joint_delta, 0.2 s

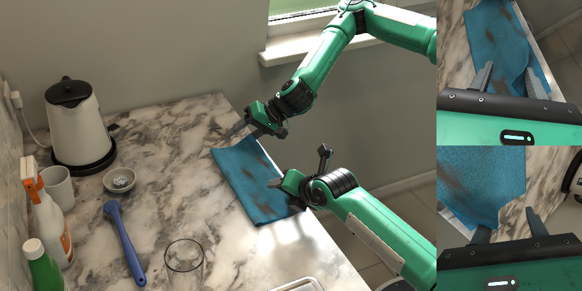R joints 52 83 -72 118 -151 61 -28, 560 -527 956, 63 -34 -70, 75 0 67, 56. L joints 70 0 -87 81 -109 42 -51, 547 -289 954, 10 -73 -67, -72 42 -56, 56. Torso joints 683. Camera 963 336 1697, -28 -72 -63, -93 37 0

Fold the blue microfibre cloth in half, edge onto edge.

R497515501516500499505500 L500512498526486503521500
